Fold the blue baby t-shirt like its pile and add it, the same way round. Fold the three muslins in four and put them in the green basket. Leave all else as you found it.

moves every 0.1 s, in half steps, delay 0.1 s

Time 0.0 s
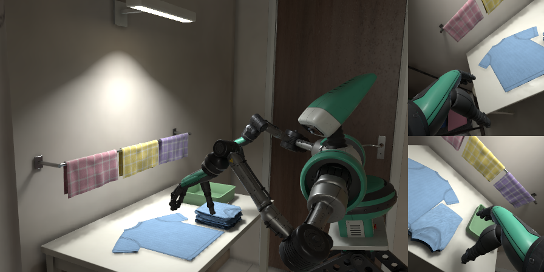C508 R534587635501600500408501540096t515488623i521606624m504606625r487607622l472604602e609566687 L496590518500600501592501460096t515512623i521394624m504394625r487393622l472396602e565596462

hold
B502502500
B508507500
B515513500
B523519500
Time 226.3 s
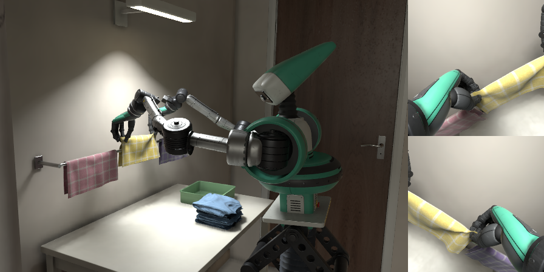C508 R444556671483599499413485547000t516537624i522552626m504552625r488553621l473549609e547554665 L420555626492599515587514453000t515458623i521444626m504445624r488441621l473447609e482538534

R504482498i497478489m501491495 L504480498t505467481
R504480498t504537480m500490495r501498499 L504480498l500501500
R505478497t504537480i497477489r501498499 L505480497r500501500
R508478497 L505480497
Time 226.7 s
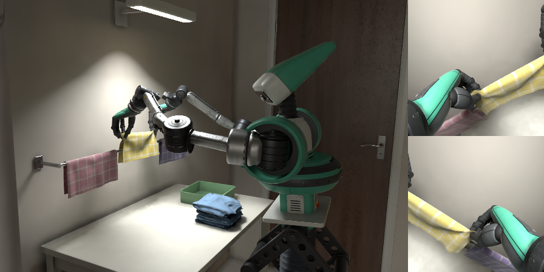C508 R444553671483599499413485547000t516538624i521552626m505551624r488549620l473549609e546552665 L421551625492598515587515453000t515455622i524445625m505445624r488444620l473448609e482536534

R508480497t505538479i497476488m501490495 L507478495r500501500
R510482495 L510478495r500501500
R512482492i497476488 L514480493
R522482487502500501500 L520482486500500503500r500501500
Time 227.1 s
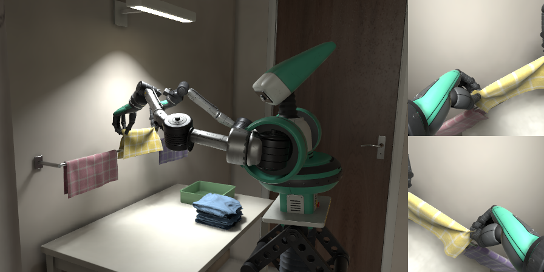C508 R446548670483599499413485547000t516538624i522552626m503551625r489547619l473549609e546551665 L422547624492598515587515453000t515455622i524445625m505445624r488445620l473449609e482535534

R530480481t505538479 L528482480
R536482473500500503500 L536482473502500501500r500501500e488502455
R540484469502500504500i497475488 L540482469503500503500r500501500e487498451
R543486466e522504517 L542484465502500504500
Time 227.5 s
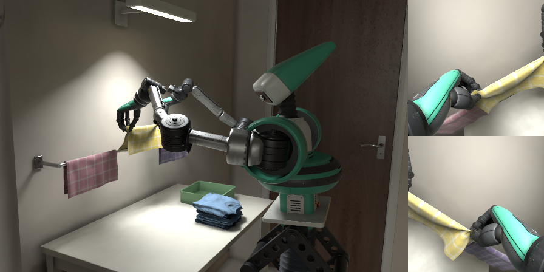C508 R451545666481598500413484547000t516540624i521553626m503550624r489547619l473549609e549551667 L428544621490598516587516453000t515455622i524445625m505445624r488446620l473449609e480535528

R539488465503500503500 L539490465500500503500r500501500
R527494466 L527494466502500501500
R517504465500500503500 L516502463502500501500r500501500
R505516454500500503500 L505514454502500501500r500501500
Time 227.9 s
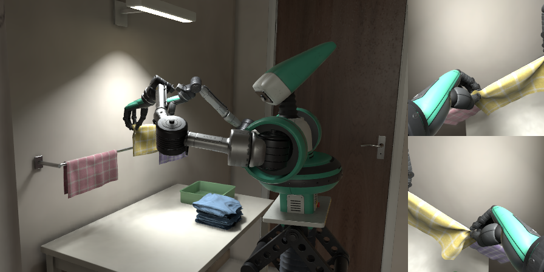C508 R459542659479598502414480547000t517540624i522553626m503549624r489547619l473549609e553553669 L435541613487598517586520453000t515455622i524445625m505445624r488447620l473449609e478536518

R498526445 L499528446500500503500
R490540435502500501500 L491540437r500501500
R488548431 L487548430502500501500r500501500
R485556429502498501500 L484556427502500501500r500501500
